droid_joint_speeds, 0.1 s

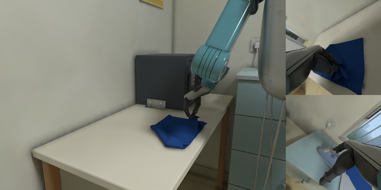R joints 120 1 -89 101 -101 93 -80, 403 76 1215, 0 0 -100, 100 0 0, 96, tips 15 -12 123, 21 106 124, 4 106 125. L joints -37 13 13 124 -10 -110 127, 85 428 801, -2 1 -100, 70 -71 -2, 0, tips 15 -42 123, 21 -55 125, 4 -53 124. Torso joints 384. Camera -757 176 1091, 84 50 -23, 51 -86 -1

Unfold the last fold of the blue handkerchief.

[-0.01, -0.01, -0.01, -0.02, -0.01, -0.01, -0.02, 0.00, 0.000, 0.000, 0.000, 0.000, 0.000, 0.000, 0.000, 0.000, 0.000, -0.46, 0.23, 0.26, 0.33, 0.19, -0.05, -0.14, 1.00, 0.000, 0.000, 0.000, 0.000, 0.000, 0.000, 0.000, 0.000, 0.000, 0.001]
